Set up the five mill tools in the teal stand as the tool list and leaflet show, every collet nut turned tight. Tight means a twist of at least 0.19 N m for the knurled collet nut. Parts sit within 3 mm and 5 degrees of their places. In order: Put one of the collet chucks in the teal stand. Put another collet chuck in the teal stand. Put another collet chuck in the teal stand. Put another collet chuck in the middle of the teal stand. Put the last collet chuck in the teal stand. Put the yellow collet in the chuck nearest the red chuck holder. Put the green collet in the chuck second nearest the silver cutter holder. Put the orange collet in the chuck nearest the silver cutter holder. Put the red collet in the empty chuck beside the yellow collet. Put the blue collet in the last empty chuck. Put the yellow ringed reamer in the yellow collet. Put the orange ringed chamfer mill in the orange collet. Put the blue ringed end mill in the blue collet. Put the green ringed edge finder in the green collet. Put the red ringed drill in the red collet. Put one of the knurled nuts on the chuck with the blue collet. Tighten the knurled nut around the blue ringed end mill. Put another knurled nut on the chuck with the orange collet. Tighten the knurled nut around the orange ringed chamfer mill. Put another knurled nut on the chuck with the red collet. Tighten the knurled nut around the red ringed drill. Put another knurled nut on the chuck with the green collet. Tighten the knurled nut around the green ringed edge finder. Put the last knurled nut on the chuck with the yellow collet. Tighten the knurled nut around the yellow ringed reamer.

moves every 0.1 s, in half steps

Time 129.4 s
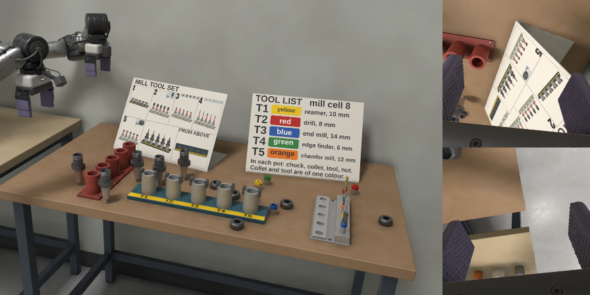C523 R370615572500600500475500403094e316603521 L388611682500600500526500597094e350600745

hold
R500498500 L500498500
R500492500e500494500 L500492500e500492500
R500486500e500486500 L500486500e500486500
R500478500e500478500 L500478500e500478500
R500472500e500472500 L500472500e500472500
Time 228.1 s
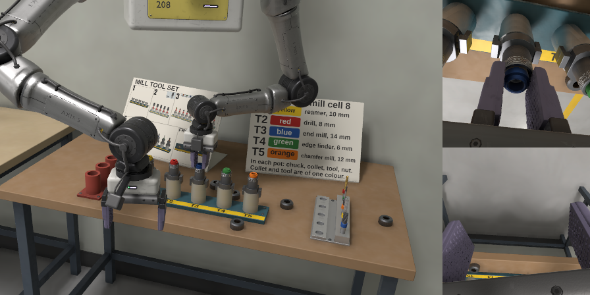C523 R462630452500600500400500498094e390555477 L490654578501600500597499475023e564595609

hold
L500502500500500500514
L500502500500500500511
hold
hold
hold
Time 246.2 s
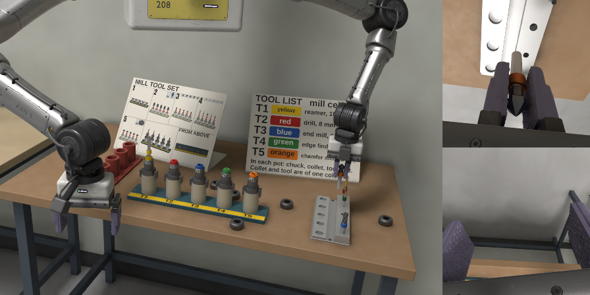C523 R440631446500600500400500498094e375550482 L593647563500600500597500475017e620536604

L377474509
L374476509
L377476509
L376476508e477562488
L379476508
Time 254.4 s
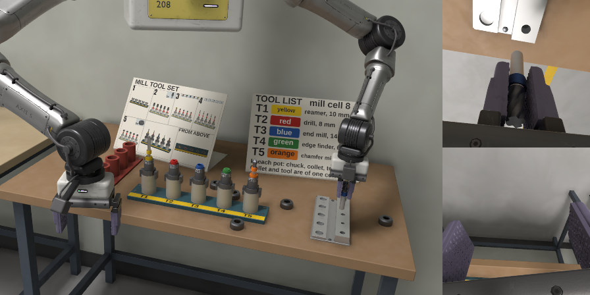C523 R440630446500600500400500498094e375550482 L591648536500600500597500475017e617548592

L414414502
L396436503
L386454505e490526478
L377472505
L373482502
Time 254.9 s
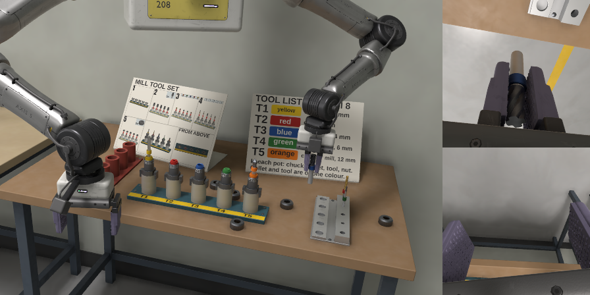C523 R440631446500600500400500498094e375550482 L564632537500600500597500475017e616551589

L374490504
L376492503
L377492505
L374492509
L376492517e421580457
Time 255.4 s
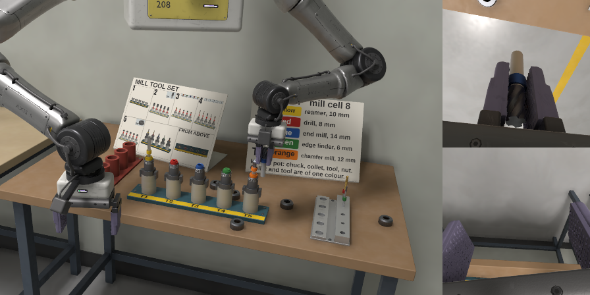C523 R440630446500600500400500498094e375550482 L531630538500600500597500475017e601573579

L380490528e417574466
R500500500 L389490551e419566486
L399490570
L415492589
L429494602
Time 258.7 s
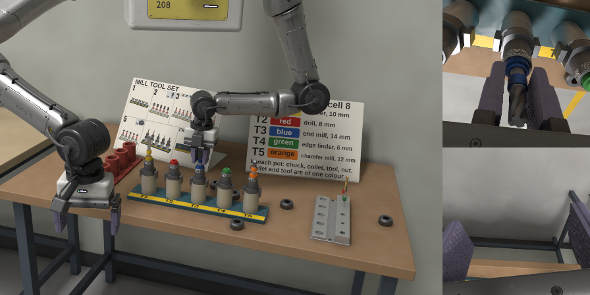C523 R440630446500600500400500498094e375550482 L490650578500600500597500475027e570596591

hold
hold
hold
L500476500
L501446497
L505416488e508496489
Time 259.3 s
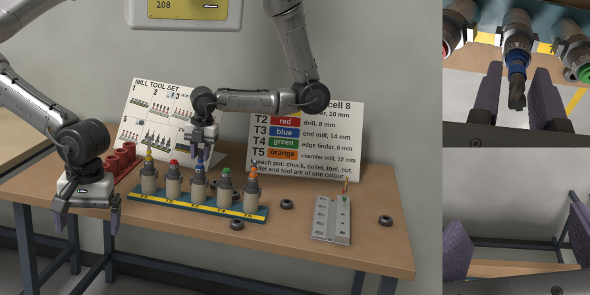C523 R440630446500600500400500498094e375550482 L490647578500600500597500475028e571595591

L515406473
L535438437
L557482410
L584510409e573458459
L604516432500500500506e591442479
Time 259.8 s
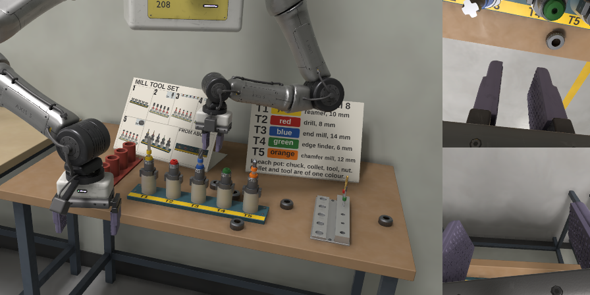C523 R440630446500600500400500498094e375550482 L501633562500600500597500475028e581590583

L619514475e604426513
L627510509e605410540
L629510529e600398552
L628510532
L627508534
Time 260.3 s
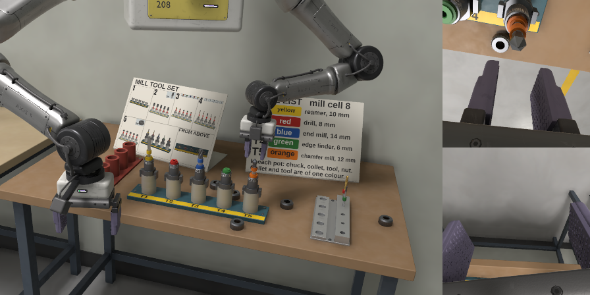C523 R440630446500600500400500498094e375550482 L534636562499600500597500475034e607567592

L628508536
L627508534
L626510532
L626510532
L627510534
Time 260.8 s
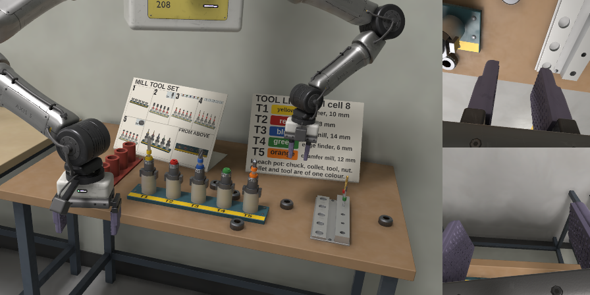C523 R440630446500600500400500498094e375550482 L567639571499600500597501475034e620538604

L627508534
L627510534
L623520532
L616536531
L590566525
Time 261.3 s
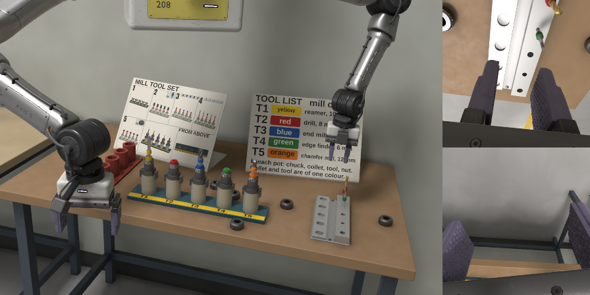C523 R440630446500600500400500498094e375550482 L600644580499600500597501475034e622524608

L560590517
L526586506
L507564501
L500534500501500497500e494530485
hold
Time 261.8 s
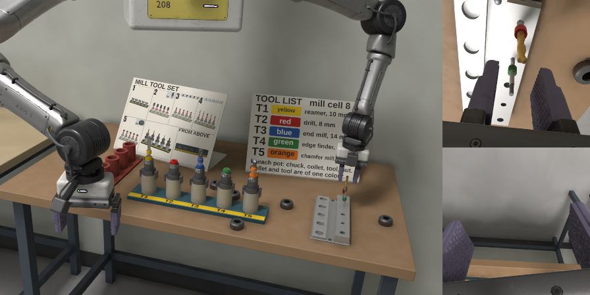C523 R440630446500600500400500498094e375550482 L608661582500600500597500475034e620537604

L501500497
hold
L499502498
L498510488
L495522475
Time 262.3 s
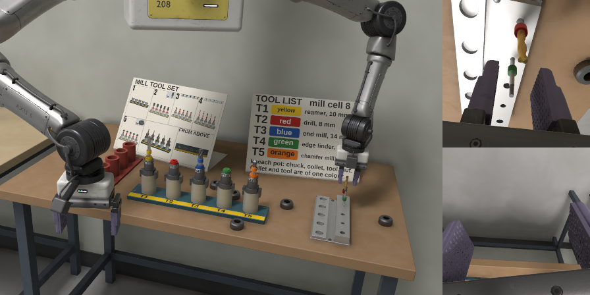C523 R440631446500600500400500498094e375550482 L608662581500600500597500475034e620538603

L491532468
L492536470
L495536480
L499534489
L498532497
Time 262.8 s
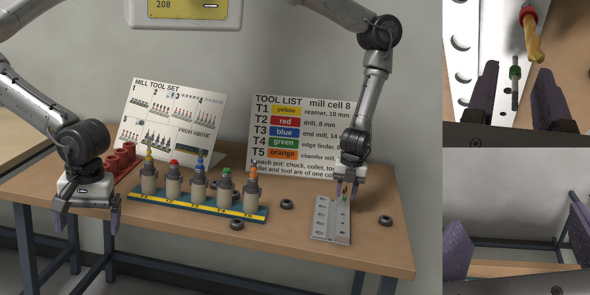C523 R440630446500600500400500498094e375550482 L606672575500600500597500475034e617547599

L499528498
L500516500
L500506500
hold
L500500500500500500472
hold
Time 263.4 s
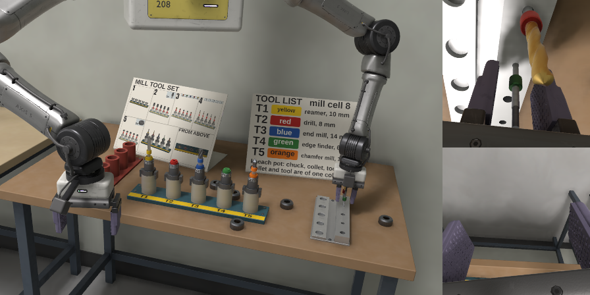C523 R440630446500600500400500498094e375550482 L606675575500600500597500475034e616551598

L500500500
hold
hold
hold
hold
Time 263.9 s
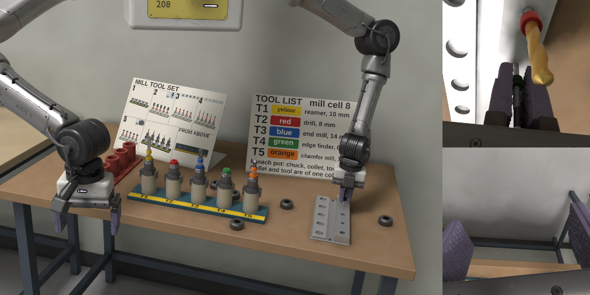C523 R440630446500600500400500498094e375550482 L606675575500600500597500475011e616551597

hold
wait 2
L500478500
L500450500
L496418500
L486398496
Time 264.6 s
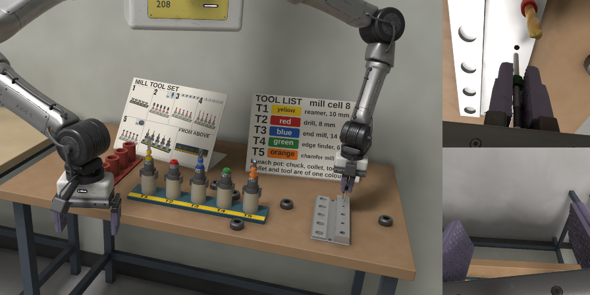C523 R440630446500600500400500498094e375550482 L606666575500600500597500475010e619543601

L466390492
L445396487
L417414482
L399436479
L385460475
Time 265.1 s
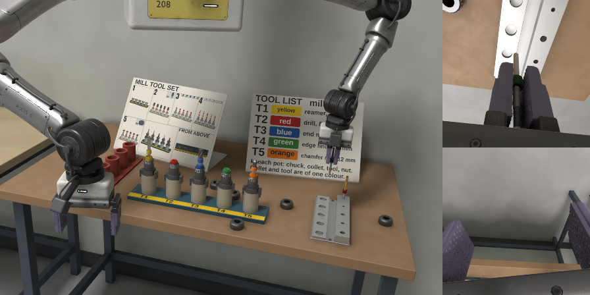C523 R440631446500600500400500498094e375550482 L590641571501600500597499475010e622528605

L379476472
L376486471
L376488471e480582465
L375490474e473590460
L377490473e464596456
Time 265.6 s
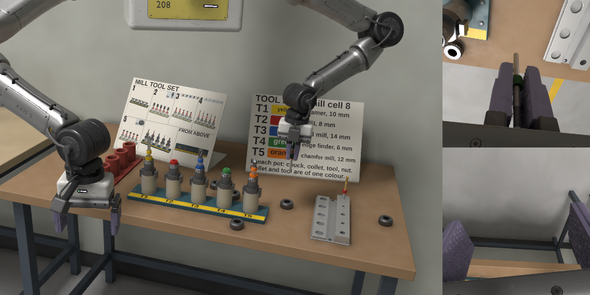C523 R440630446500600500400500498094e375550482 L555636563500600500597500475010e618546598

L378490475
L377488473
L377488473
L377490473
L380490474e410594442
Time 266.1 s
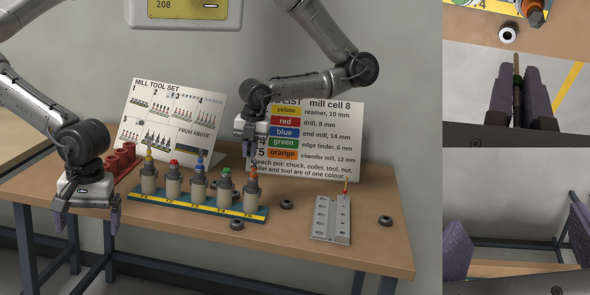C523 R440630446500600500400500498094e375550482 L523633556500600500597500475010e601574586

L385488482e408584446
L412488519e429558480
L450490562e462532522
L494504588e502500552
L522520584e526482559
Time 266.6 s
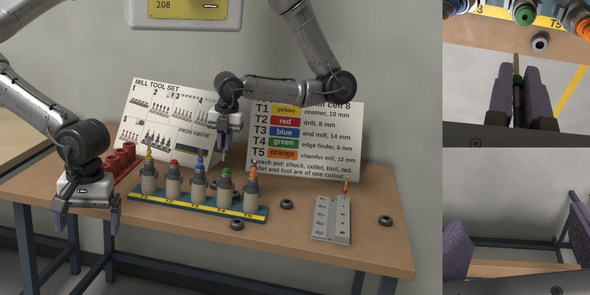C523 R440631446500600500400500498094e375550482 L508632565500600500597500475010e587586585

L524536555
L512542525
L500530504
L500512500
hold
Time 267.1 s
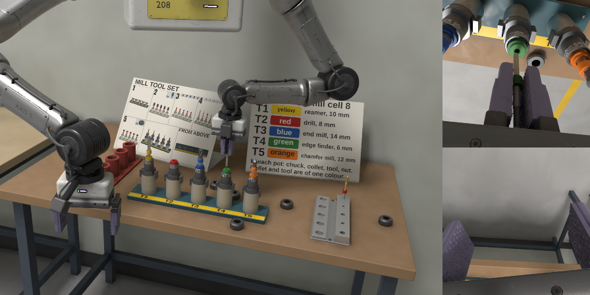C523 R440630446500600500400500498094e375550482 L511639573500600500597500475010e590584591

hold
L502504499
L503510501
L503514501
L500514500
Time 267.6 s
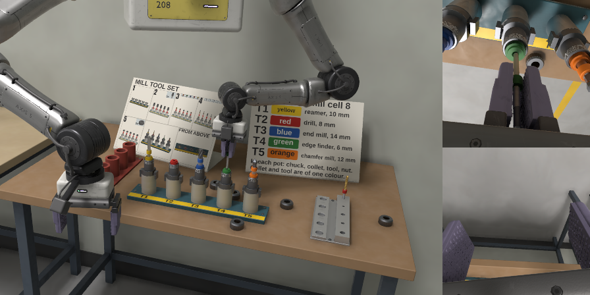C523 R440630446500600500400500498094e375550482 L511641573500600500597500475010e590584591

L500516500
L500520500
L500524500
L500526500
L500526500
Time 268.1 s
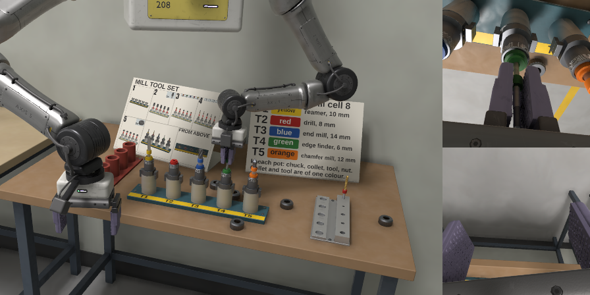C523 R440630446500600500400500498094e375550482 L511647573500600500597500475010e589584591

L500524500
L500514500
hold
L500500500
hold
L500500500500500500514
L500500500500500500511
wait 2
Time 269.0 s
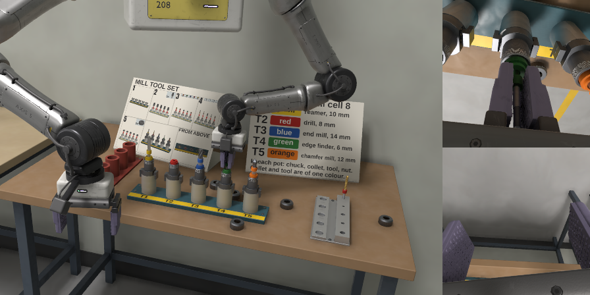C523 R440630446500600500400500498094e375550482 L511650573500600500597500475010e588585591

hold
hold
hold
hold
hold
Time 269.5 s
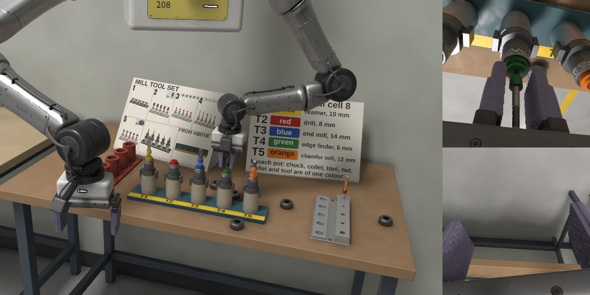C523 R440630446500600500400500498094e375550482 L511650573500600500597500475021e588585591

L500478500
L502452499e510490494
L504420500e517486493
L515406503500500500514e525480500
L552436515e553452516
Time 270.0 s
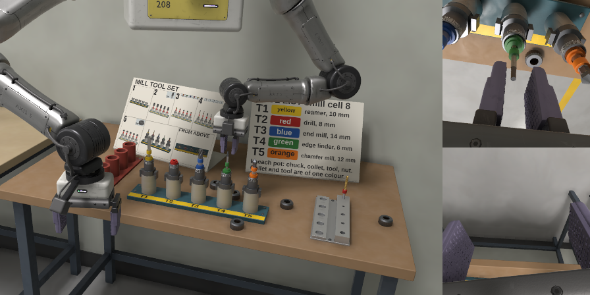C523 R440631446500600500400500498094e375550482 L512635573500600500597500475021e592582591

L592478522e581418530
L618510526e590396539
L619524527
L616530527
L618530526
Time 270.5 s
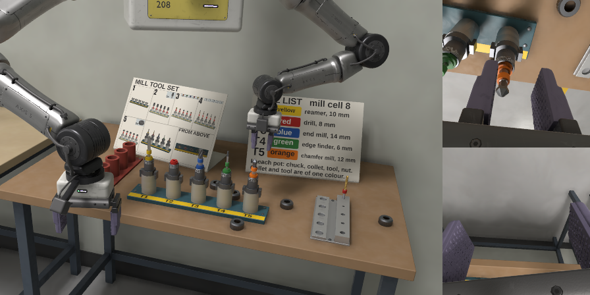C523 R440630446500600500400500498094e375550482 L540636579500600500597500475035e612558600

L618530526
L619530527
L619528527
L618528526
L616528527
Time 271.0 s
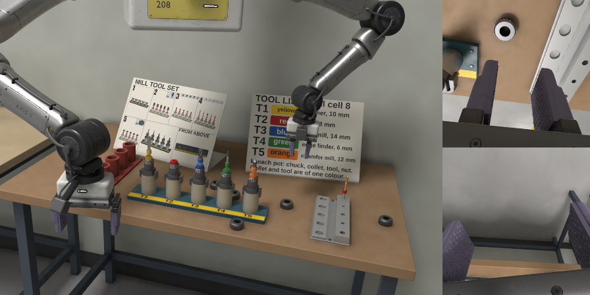C523 R440630446500600500400500498094e375550482 L571644586500600500597500475035e620536607

L616528527
L616528527
L618528526
L615528525
L605528524
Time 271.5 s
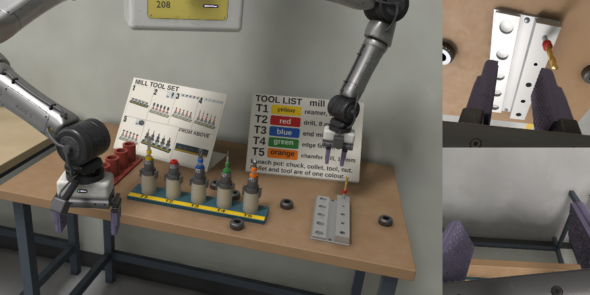C523 R440630446500600500400500498094e375550482 L601652593500600500597500475035e621528608

L572532517
L537534509
L511524503
L503510501
hold
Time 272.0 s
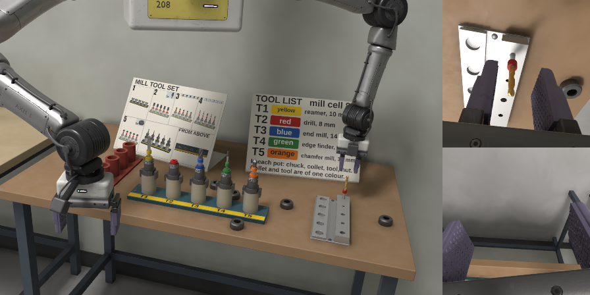C523 R440630446500600500400500498094e375550482 L611658595500600500597500475035e621531607

hold
L495514487
L493530476e497530479
L490544466
L493546467
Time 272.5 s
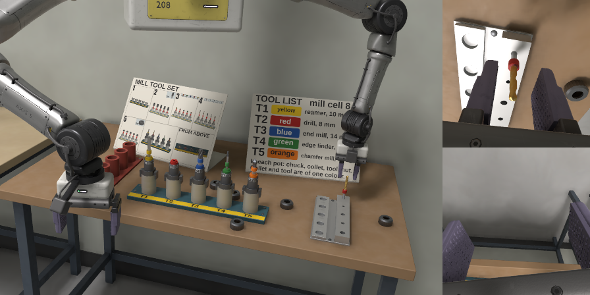C523 R440631446500600500400500498094e375550482 L610664591500600500597500475035e620537604

L494542481
L496538489
L500534496
L500530500
L500518500
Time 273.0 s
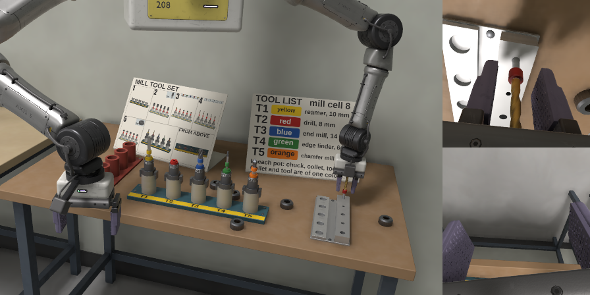C523 R440630446500600500400500498094e375550482 L609673588500600500597500475035e617547600

L500508500
hold
L500500500500500500471
hold
hold
hold
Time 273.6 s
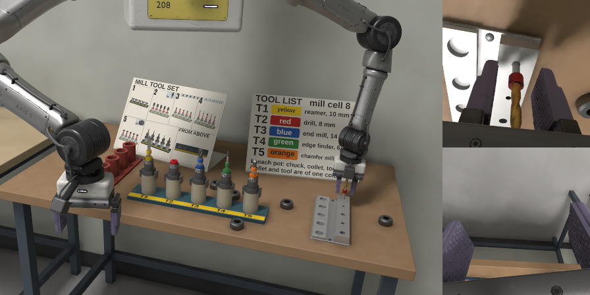C523 R440630446500600500400500498094e375550482 L610674588500600500597500475035e617548600

hold
hold
hold
hold
hold
hold
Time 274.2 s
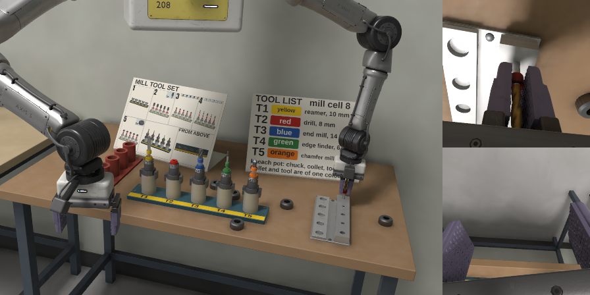C523 R440630446500600500400500498094e375550482 L610674588500600500597500475012e617548600

L500476500
L500450500
L496418500
L486398499
L463390500
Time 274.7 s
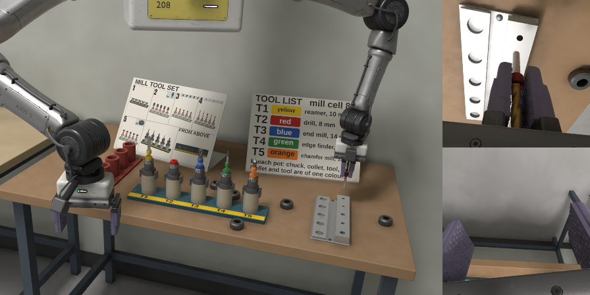C523 R440630446500600500400500498094e375550482 L607656588500600500597500475012e621534604

L440396499
L414418498
L395442497
L379464497
L374482495
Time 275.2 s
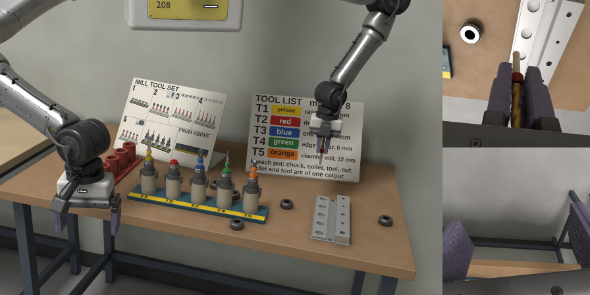C523 R440631446500600500400500498094e375550482 L582639587500600500597500475012e622523609

L374492495
L374494495e487578477
L374494495
L373494494
L374494497
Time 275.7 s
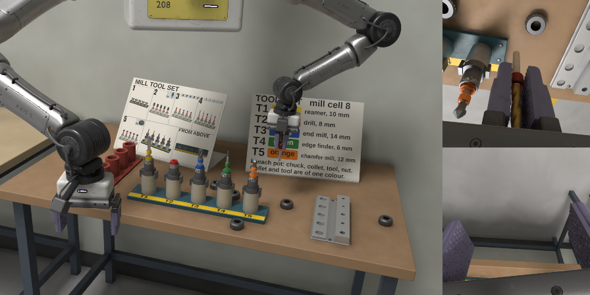C523 R440630446500600500400500498094e375550482 L549637586500600500597500475012e617545603

L374494497
L375494494e434616473
L374494495e422616471
L375494494e410612475
L374494497e397608480
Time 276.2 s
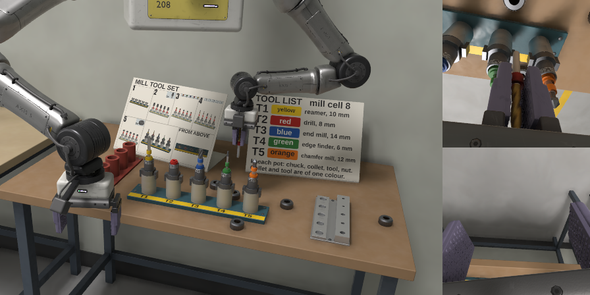C523 R440631446500600500400500498094e375550482 L516636585500600500597500475012e599575597

L374494497e388598480
L374494497e380586482
L374494497e375576485
L375494494e371564487
L378494495e374552488
